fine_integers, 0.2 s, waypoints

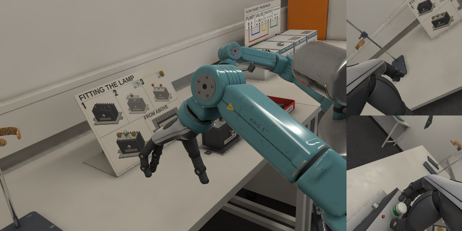R 534 -169 117, 2 3 -100, 14 99 3, 38, tips 15 20 124, 24 74 126, 7 74 126. L 429 398 232, 0 0 -100, -100 0 0, 96, tips 15 12 123, 21 -106 124, 4 -106 125. Base. Camera 140 911 603, 44 -81 -39, -89 -44 -10
53414,-16912,11709,2134,31184,420,3845,1527,2024,12424,2428,7359,12563,690,7381,12570,42908,39782,23218,-22211,22209,5,9600,1512,1197,12310,2122,-10566,12424,412,-10619,12530,0,0,0

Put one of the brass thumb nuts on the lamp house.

53267,-16891,13908,3500,31121,328,3821,1552,2077,12491,2363,7436,12558,686,7379,12566,42887,39775,23195,-22212,22209,3,9600,1511,1193,12311,2123,-10561,12426,412,-10614,12531,11,0,0
